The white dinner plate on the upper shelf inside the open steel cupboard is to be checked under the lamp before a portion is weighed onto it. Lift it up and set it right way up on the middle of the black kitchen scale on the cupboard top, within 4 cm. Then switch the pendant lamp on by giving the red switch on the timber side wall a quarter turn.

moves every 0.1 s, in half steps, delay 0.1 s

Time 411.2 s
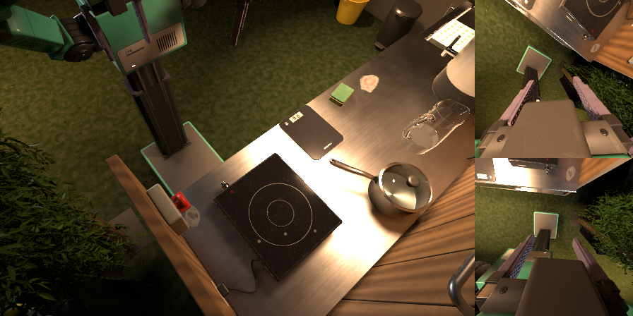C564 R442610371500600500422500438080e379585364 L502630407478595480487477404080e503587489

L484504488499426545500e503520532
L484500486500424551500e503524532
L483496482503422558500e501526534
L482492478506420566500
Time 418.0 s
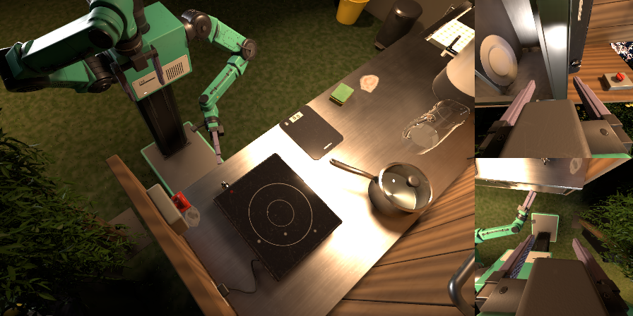C564 R442646371500600500422500438080e379620363 L486743368520505402501400495080e511707482

R498536502e502540500 L498536500e500540500
R498538502e502540500 L500538502e500540500
R498540502e500540500 L500540502e500540500
R498538502e500540500 L498540502e500540500
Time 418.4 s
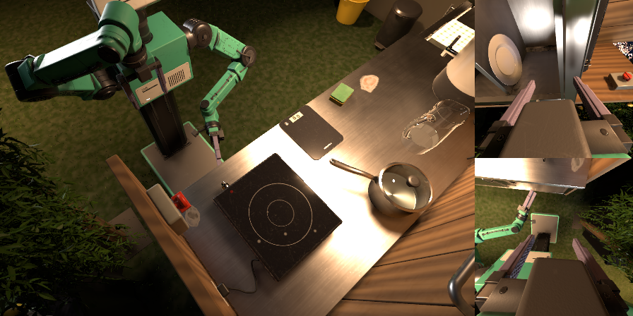C564 R442655371500600500422500438080e379629363 L486752368520505402501400495080e510716482

R498538502e502540500 L498538502e500540500
R498538502e502540500 L498536500e502540500
R498540500e502540500 L500540500e500540498
R500540500e500540500 L500540502e500540500
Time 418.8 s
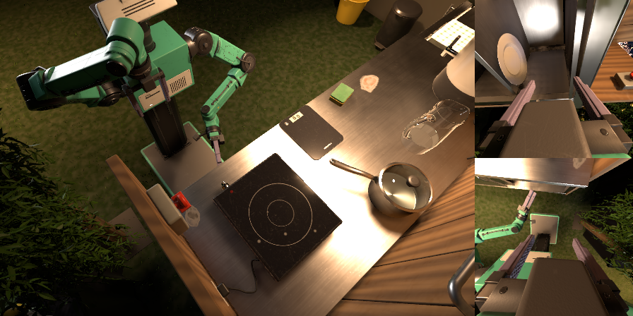C564 R442664371500600500422500438080e379638363 L486761368520505402501400495080e510725482

R500538502e502540500 L498538502e500540500
R498538502e500540500 L498538500e500540500
R498538502e500540500 L498538500e500540498
R498536502e500540500 L498536502e502538500
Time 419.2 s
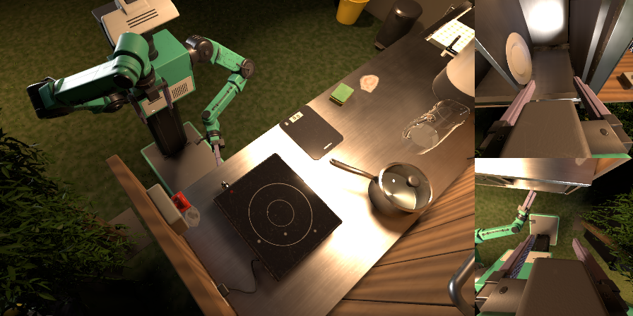C564 R442673371500600500422500438080e379647363 L486770368520505402501400495080e510734482

R498538502e500540500 L500538502e500540500
R498542502e500542498 L500540500e500540500
R498538500e500540500 L498536500e500540500
R498536500e502540500 L498536500e500540500
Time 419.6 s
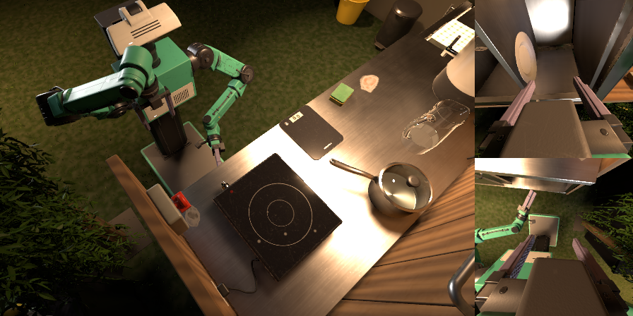C564 R442682371500600500422500438080e379656363 L486779368520505402501400495080e510743482

R498540502e500540500 L500540502e500540500
R498540502e500540500 L500540502e500540500
R498538502e502540500 L498538502e500540500
R498538502e502540500 L498538500e500540500
